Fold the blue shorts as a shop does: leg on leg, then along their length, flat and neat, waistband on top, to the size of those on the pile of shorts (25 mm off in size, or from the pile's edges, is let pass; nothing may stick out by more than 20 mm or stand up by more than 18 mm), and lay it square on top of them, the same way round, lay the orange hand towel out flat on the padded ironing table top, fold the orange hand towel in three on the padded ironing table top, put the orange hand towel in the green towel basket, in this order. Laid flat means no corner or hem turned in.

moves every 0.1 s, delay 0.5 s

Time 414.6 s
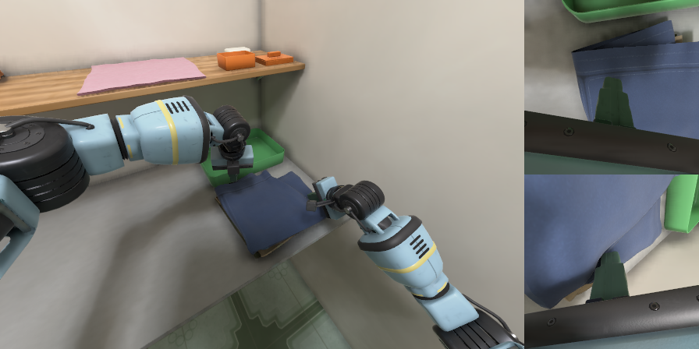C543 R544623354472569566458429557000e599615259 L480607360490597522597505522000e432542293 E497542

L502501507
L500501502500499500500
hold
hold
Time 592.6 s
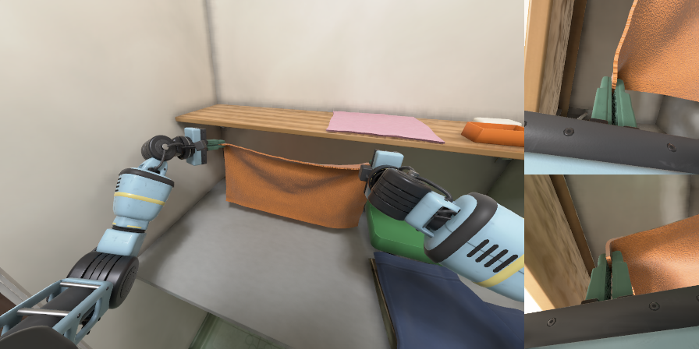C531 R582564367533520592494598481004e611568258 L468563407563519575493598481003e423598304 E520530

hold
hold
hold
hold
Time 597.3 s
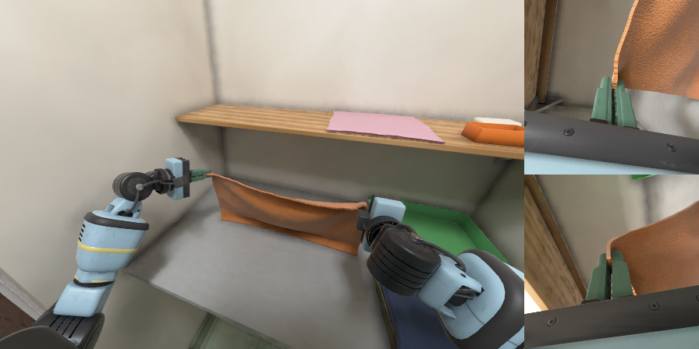C531 R573581342532526591491597475004e617579248 L459581382562525574491597475003e410616282 E520530

R498508493 L497508492
R499505496 L498504496499500500500
L500502499
R500500500
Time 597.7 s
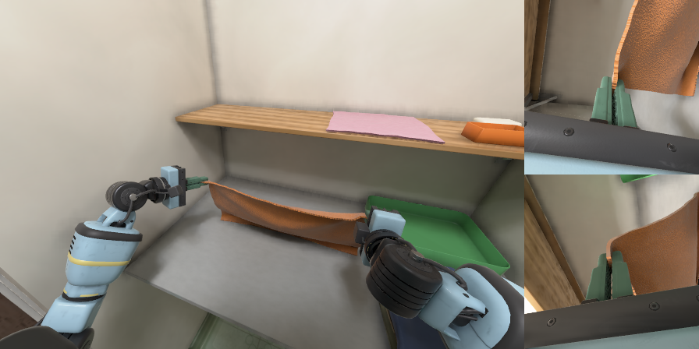C531 R571586337532528591491596473004e617582246 L457585377562526574491596474003e408619277 E520530

hold
hold
hold
hold
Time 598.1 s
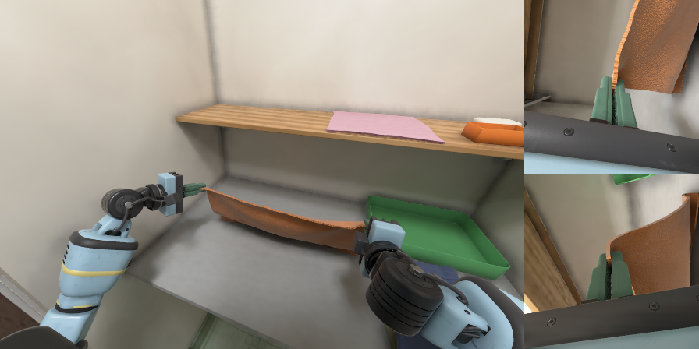C531 R570589334532529590490596473004e618583246 L456588375562527573490596472003e408620275 E520530

hold
hold
hold
R502498505 L502499505501500500500
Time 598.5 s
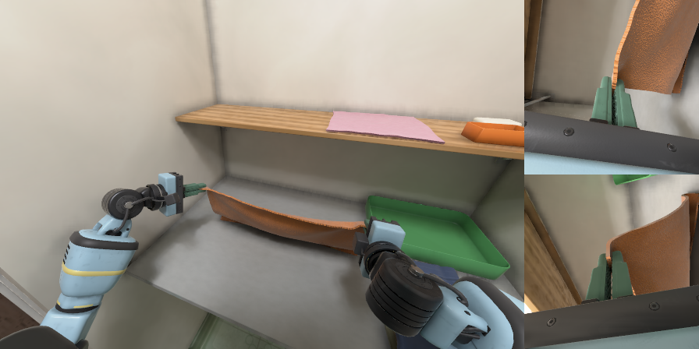C531 R570589334532529590490596473004e618583246 L456588375562527573490596472003e408620274 E520530

R504497511501500499500 L504497511
R506497515e499494504 L505497515501500500500
R506497516501501499500e498494505 L505496516502500499500
R506496518502500499500e497496505 L507496518502500499500
R507496519502500500500e498497504 L507496519502499500500
R508496520502500500500 L507496520502499500500
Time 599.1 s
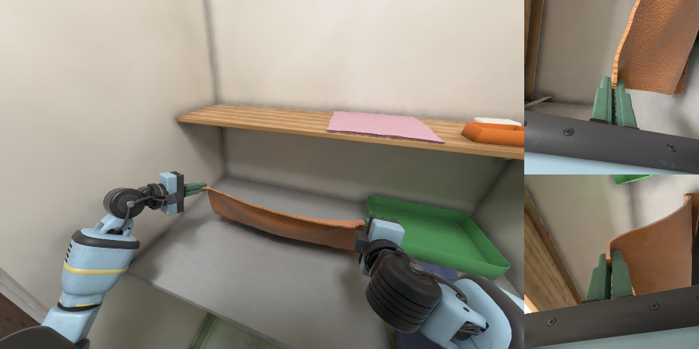C531 R571588337532528590490596473004e617583246 L457587377562527573490596473003e409619276 E520530

R508496521502500499500 L507496522502500499500
R509496523502500499500 L508496523502500499500
R509495524502500499500 L509496524502500499500
R509496525502500499500 L509497525502500499500e516491516
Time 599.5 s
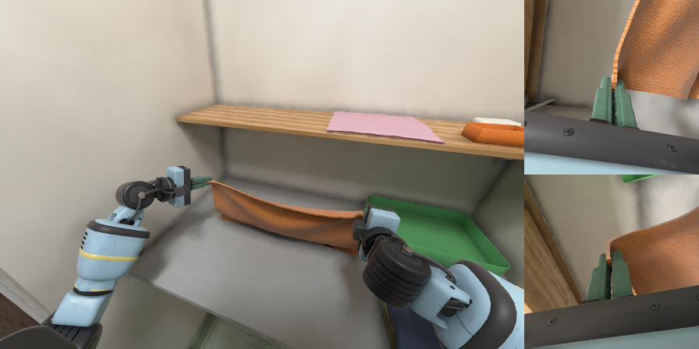C531 R574587345532526591491597476004e616581248 L460586385562525574491597476003e412617282 E520530

R509497525502500499500 L509497525502500499500
R509498525502500499500 L509498526502499500500
R510499526 L509498526502499500500
R509499526501500500500e491493510 L509499526
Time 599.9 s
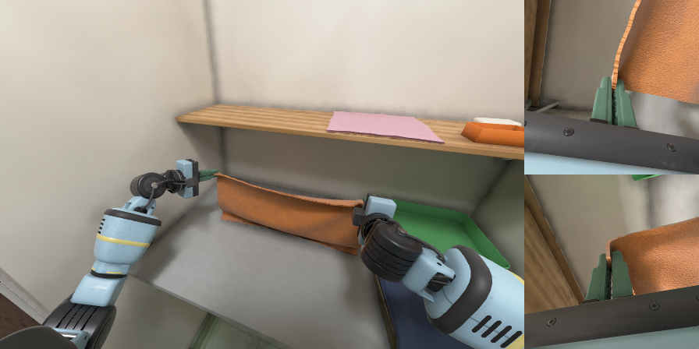C531 R577585355533523592492597478004e614579251 L463584395563522575492597478003e416613289 E520530

R509498526 L509499526501500499500
R509499525501500500500 L509499525
R509499524 L508498525501499500500
R509499524501500499500 L508498524
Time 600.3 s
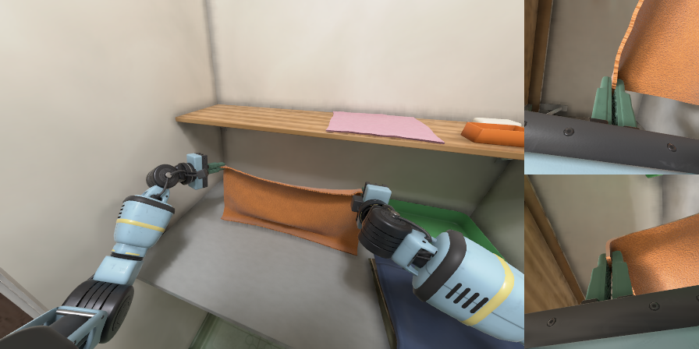C531 R581584366533520592493598481004e610578255 L468583407563519575493598481003e423608297 E520530

R508499523 L508499523501500500500
R508500521 L507500522501500500500
R507499520 L506500521
R507499519501500500500 L506499519
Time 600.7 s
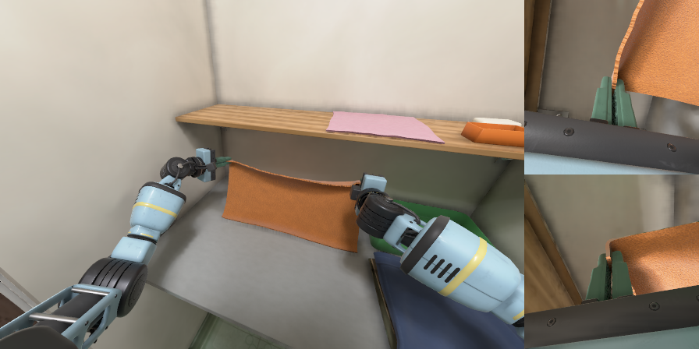C531 R586584378534519592493598482004e604576260 L472583418563518575493598482003e429599304 E520530

R506499517 L506499518
R506500515 L505500516501499500500
R505500513 L504500514
R503500508 L503500508
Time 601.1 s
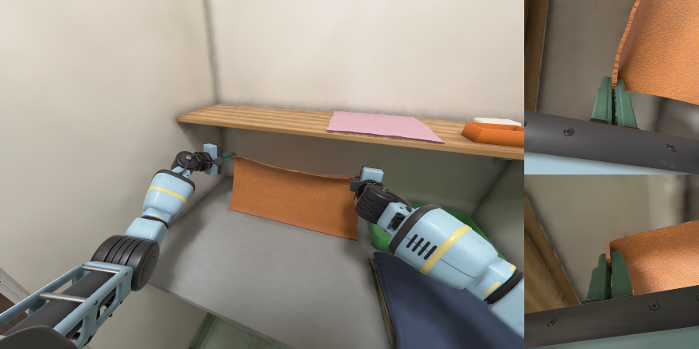C531 R589584388534518592494598482004e597574265 L475583428563517576493598483003e435589311 E520530

L501499502500500500500
hold
hold
hold
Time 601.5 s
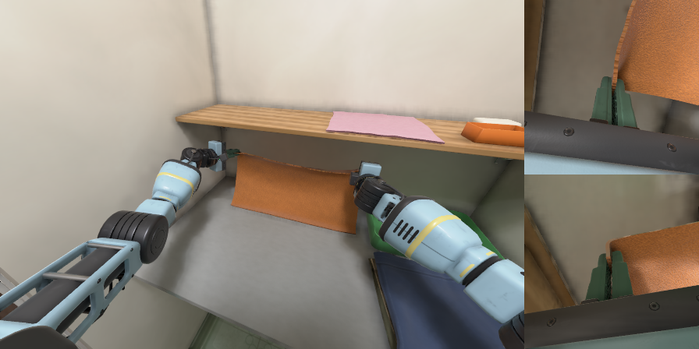C531 R592584395533518593494598483004e590571269 L477583435563516576494599484003e440575316 E520530

hold
hold
hold
hold
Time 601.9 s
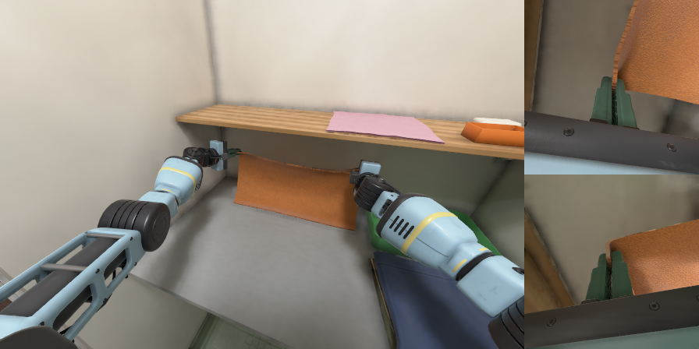C531 R592583395533518593494598483004e589571269 L478582436563516576494598484003e441573317 E520530

hold
hold
hold
hold
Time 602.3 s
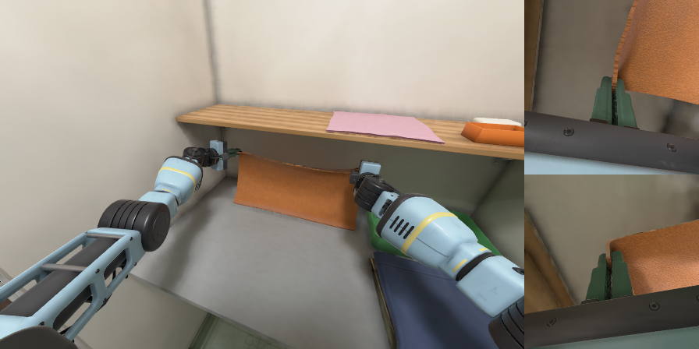C531 R592584395533518593494598483004e589571269 L478583436563516576494598484003e441573317 E520530

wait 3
R498502495 L498502495
R496504489 L496504489499500500500
R495506486 L495506486
R495505485499499500500e516504491 L495505485e492529489
R495507485e516503491 L495506484499500500500e492527488
R495506484499500501500 L495506483499500500500e490525488
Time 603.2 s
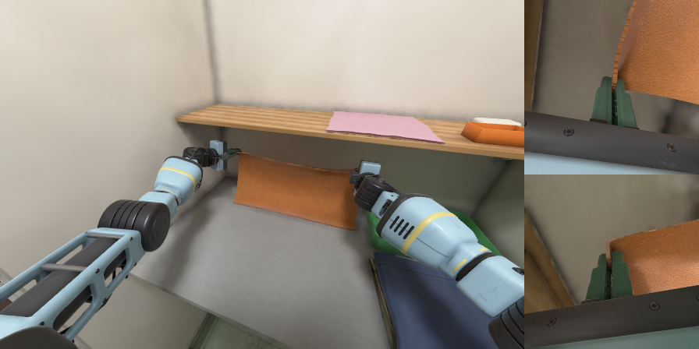C531 R591584395534518593494598483004e590572269 L477583435563517576494598484003e440576316 E520530

R493508483 L494507482499501500500e489523488
R493507483499500501500 L493506482
R493508481 L494507481499500500500
R493507481499500500500 L494507481499500500500
